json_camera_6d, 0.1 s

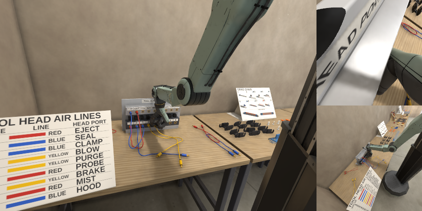R -26 147 952, -56 79 25, 81 46 36, 0, tips 23 43 128, 24 68 130, 8 54 77, -14 52 68. Base. Camera 491, 6 -94 -32
{"arm": {"position": [-0.026, 0.147, 0.952], "rotation": [-0.176, -0.402, 0.898, 0.811, 0.458, 0.364], "gripper": 0.000, "thumb": [0.023, 0.043, 0.128], "index": [0.024, 0.068, 0.130], "middle": [0.008, 0.054, 0.077], "ring": [-0.014, 0.052, 0.068]}, "base": [0.000, 0.000, 0.000]}

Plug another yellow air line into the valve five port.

{"arm": {"position": [-0.029, 0.144, 0.956], "rotation": [-0.182, -0.406, 0.895, 0.807, 0.458, 0.372], "gripper": 0.000, "thumb": [0.026, 0.062, 0.118], "index": [0.028, 0.050, 0.119], "middle": [0.008, 0.054, 0.076], "ring": [-0.014, 0.052, 0.068]}, "base": [0.000, 0.000, 0.000]}
